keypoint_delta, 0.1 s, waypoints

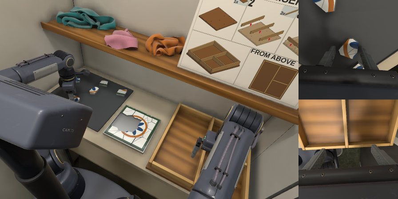R 274 544 278, 0 100 0, 91 0 -41, 110. L -322 685 672, 0 100 0, 21 0 -98, 60. Base. Camera 717, 8 70 71, 99 -12 0

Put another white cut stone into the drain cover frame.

R500500500 L500507501501499499500499499 B500499500
